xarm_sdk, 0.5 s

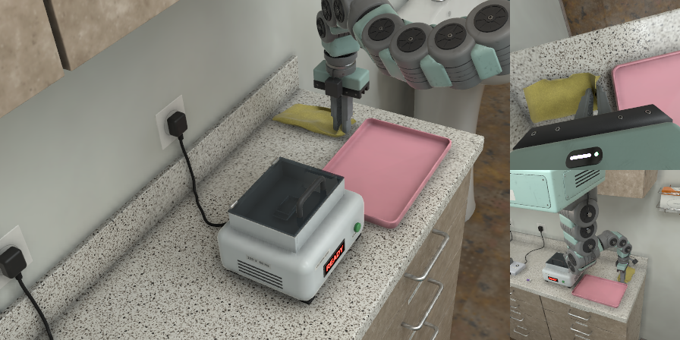R 520 -53 14, 0 -1 -100, -100 0 0, 11. Base. Camera -100 1108 928, 48 -63 -62, -83 -54 -9
arm.set_servo_cartesian([520.2, -53.1, 14.1, 179.9, -0.3, -89.8])
arm.set_gripper_position(84)
base.move(0.0, 0.0, 0.0)

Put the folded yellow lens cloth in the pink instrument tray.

arm.set_servo_cartesian([525.5, -53.5, 12.3, 179.9, -0.1, -89.8])
arm.set_gripper_position(45)
